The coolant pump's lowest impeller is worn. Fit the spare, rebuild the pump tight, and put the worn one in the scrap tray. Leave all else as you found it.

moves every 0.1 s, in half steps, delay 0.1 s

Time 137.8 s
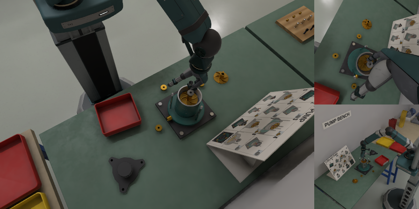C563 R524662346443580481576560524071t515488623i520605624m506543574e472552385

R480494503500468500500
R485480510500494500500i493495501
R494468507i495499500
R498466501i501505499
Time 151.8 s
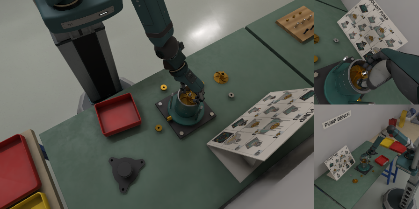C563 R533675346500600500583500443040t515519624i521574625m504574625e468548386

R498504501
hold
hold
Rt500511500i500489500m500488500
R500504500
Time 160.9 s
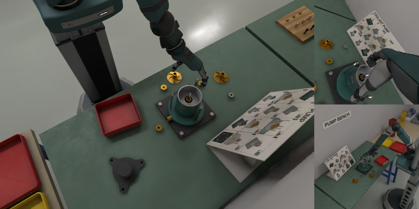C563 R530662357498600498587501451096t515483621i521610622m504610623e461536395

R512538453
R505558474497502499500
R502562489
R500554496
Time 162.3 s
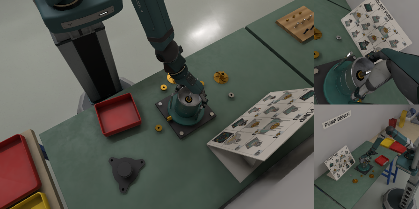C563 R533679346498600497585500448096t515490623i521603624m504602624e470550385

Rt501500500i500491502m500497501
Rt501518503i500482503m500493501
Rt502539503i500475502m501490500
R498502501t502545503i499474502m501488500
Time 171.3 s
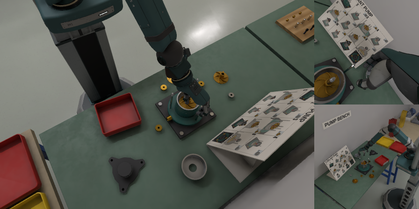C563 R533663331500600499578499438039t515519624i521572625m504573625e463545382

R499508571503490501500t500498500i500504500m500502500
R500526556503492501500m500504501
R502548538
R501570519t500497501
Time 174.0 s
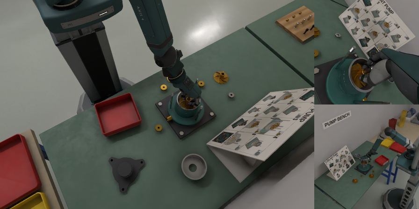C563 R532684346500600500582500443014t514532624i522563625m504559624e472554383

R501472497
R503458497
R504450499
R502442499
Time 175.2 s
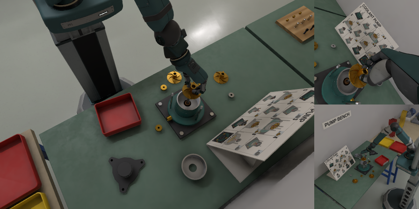C563 R533659346500600500582500443013t515533624i521563625m504559624e461538391

hold
R501494513500496500500
R505490526500494500500
R508490533500494500500t502518494
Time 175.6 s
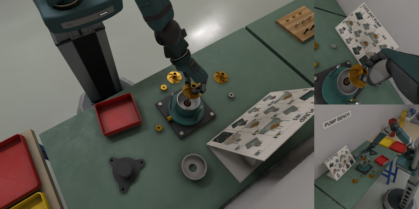C563 R533659347500600500583500444013t516533624i521564626m504559623e461538391

R508492538500492500500
R509494540500492500500
R511494545500492500500
R516492560500488500500
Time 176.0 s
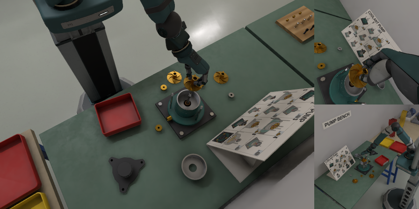C563 R535658355500600500586500449013t515533624i521564626m504559623e461536395

R522494580500484500500
R525508595502480499500
R526524601502480499500
R524544598502480499500
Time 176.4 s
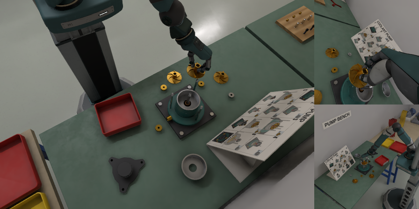C563 R539658370500600500591500459013t515533624i521564626m504559623e462535401

R521558590500480500500
R520574580500482500500
R519584572502486499500
R517588566502488499500
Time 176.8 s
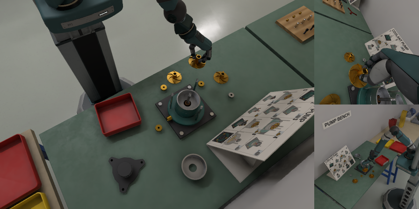C563 R543670389499600500596500472013t515533624i521564626m504559623e472541406

R515590561502488499500
R511592545499490498500
R506588528499494498500
R503570514
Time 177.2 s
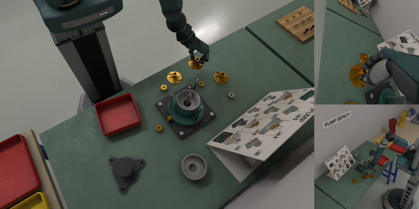C563 R546690401500600500598500481013t515533624i521564626m504559623e484556409

R502552506
R501534502500500500500
R498522501
R499510498
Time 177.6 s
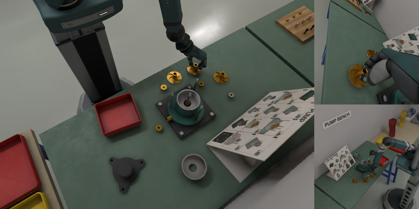C563 R547702403500600500598500482013t515533624i521564626m504559623e490566409

hold
hold
hold
Rt501509498i500492498m500499500
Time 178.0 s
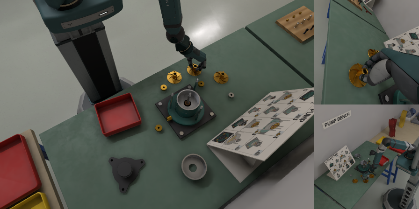C563 R547704403500600500598500482013t515533624i521564626m504559623e490567409

Rt501500500i500499500m500499500
Rt500498500i500502500m500502500
Rt500496500i500504500m500504500
Rt500490499i500510499m500512500
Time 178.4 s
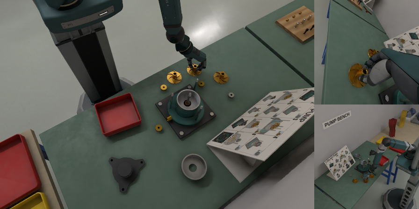C563 R547704403500600500598500482017t515531624i521565626m504560624e490567409

Rt500476499i500522499m500524501
Rt500468500i500530500m500531502
Rt500465499i500532498m500535501
Rt500473496i500525496m500529498
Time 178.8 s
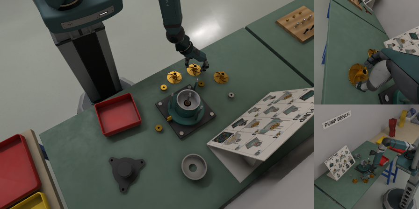C563 R547704403500600500598500482069t515505625i521591626m504587626e490567409

Rt500484496
Ri500506498
hold
hold
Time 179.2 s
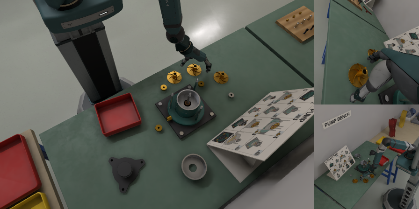C563 R547704403500600500598500482096t515484621i521610622m504610623e490567409

R500498500
R498488501
R498472501
R499456496
R500444489500502500500
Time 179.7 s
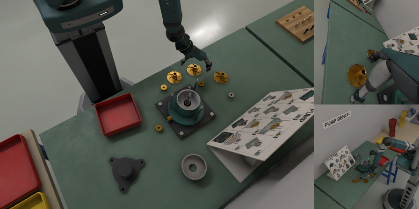C563 R547701403500600500598500482096t515484621i521610622m504610623e489565409

R496436474500506500500
R490432452500510500500
R484430435498512501500
R478432425498514501500
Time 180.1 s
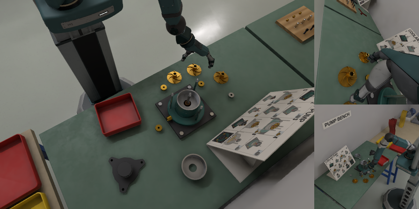C563 R546687397500600500597500478096t515484621i521610622m504610623e483554408

R478432420498516501500
R480430418498516501500
R479436416498516501500
R475446411499516503500
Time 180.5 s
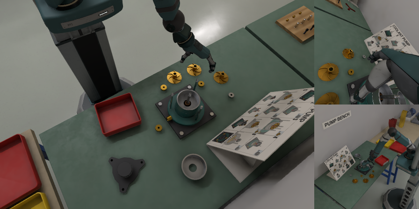C563 R542673381500600499594500467096t515484621i521610622m504610623e472543402

R475460407499516503500
R476472402498518501500
R475482407498516501500
R477492417498514501500
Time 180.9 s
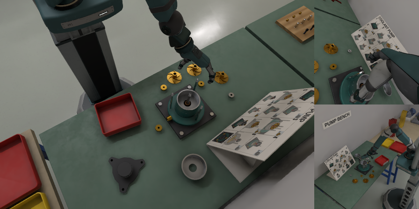C563 R537663362499600498589500455096t515484621i521610622m504610623e465539396

R481510434498510501500
R487536454498508501500
R492560473
R495580487
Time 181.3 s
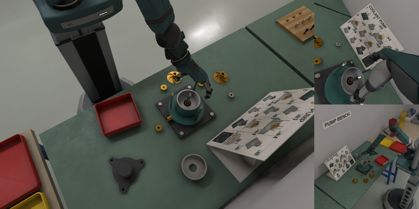C563 R533666348498600498585500448096t515484621i521610622m504610623e464542390

R496580495
R497568499
R498550501
R498534501
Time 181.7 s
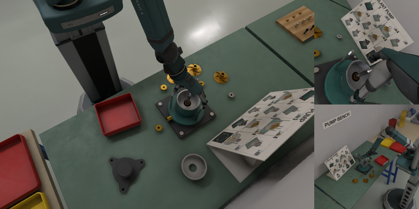C563 R533682346498600497585500447096t515484621i521610622m504610623e471552384

R499520498
R499510498
R500502500
hold
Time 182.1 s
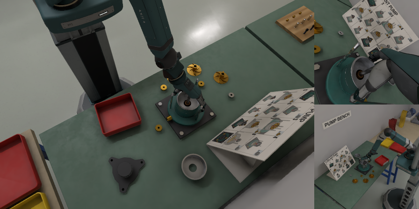C563 R533687346498600497585500447096t515484621i521610622m504610623e473556383

hold
Rt500511503i500488503m501488502
Ri500487503
R500500500t500510503i500490503
Rt500502501i500508498m500494501
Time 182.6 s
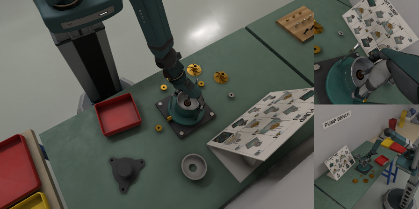C563 R533687346498600497585500447095t515491623i521601624m504601625e473556383

Rt500501500i500491502m500497500
Rt501516503i499478503m500492501
Rt501533502i499468502m500487500
Rt501538501i499472501m500485500
Rt502540501
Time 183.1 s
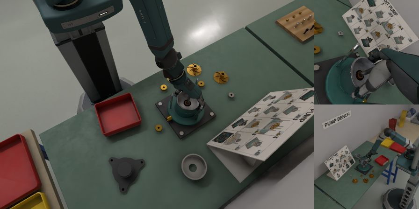C563 R533687346498600497585500447092t515490623i521598625m504598625e473556383

R498502501i499473501
Rt502537501i499472501
R500502500m500485500
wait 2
R502502499
hold
R502498499
R501492497
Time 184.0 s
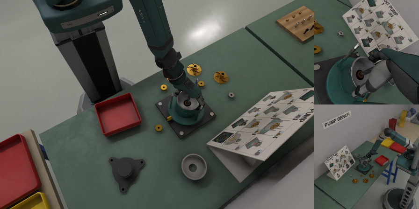C563 R533687346498600497585500448092t515492623i521599625m504599625e473556383

R499480498
R499466498
R498454501
R500442500
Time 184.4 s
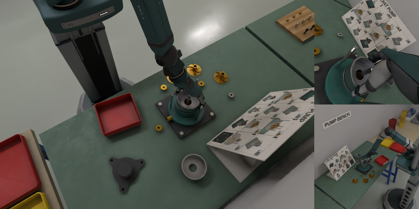C563 R533683346498600497585500447092t516493624i521599625m504599626e472554384

R500438500
R501440502t500537501
R503442501
R502442499
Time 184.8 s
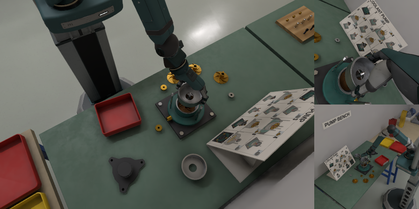C563 R533671346498600497585500448092t516492624i521599625m504599626e467546387

R500446500
R500454500
R500468500
Rt499537501m501484499
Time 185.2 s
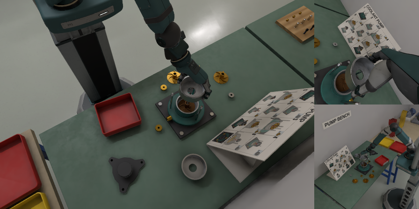C563 R533661346498600497585500448092t516492624i521599625m504599626e462540390

hold
hold
hold
R495494491500504500500
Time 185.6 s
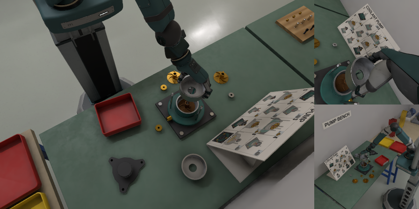C563 R533660346498600497585500447092t515492623i522599625m504599625e462539391

R488492481500506500500
R486492473500506500500
R485494472500506500500
R483496472500506500500
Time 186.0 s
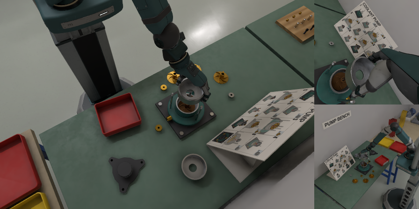C563 R531660342498600498583500444092t515492623i522599625m504599625e461539389

R480496471500506500500
R475494462500508500500
R471494451500512500500
R463498435500514500500
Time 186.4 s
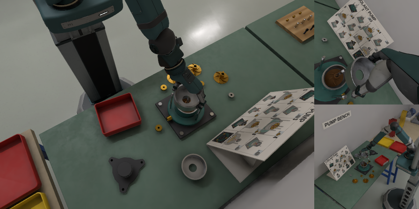C563 R527660335498600498580500440092t515492623i522599625m504599625e459539387

R453504422500516500500
R448516415500518500500
R449530417499518498500
R454550423497516499500
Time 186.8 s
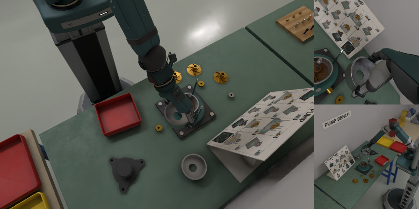C563 R517663318498600498571501430092t515492623i522599625m504599625e456542380

R459566432498514501500
R465576443500512500500
R470582449498510501500
R472586455498508501500
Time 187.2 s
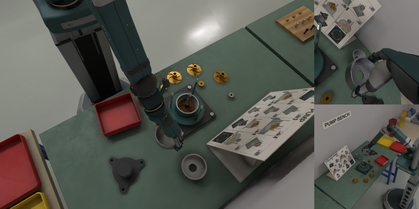C563 R510678304498600499564501423092t514492623i522599625m504599625e457553368

R477586462498506501500t502537501
R484578476498504501500
R491566488
R496546495499502498500
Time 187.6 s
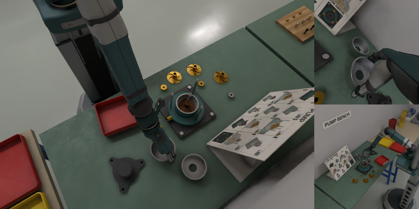C563 R506696297497600499561501421092t515492624i522599625m504599626e459568359

R497528499
R498516501
R499512503
hold
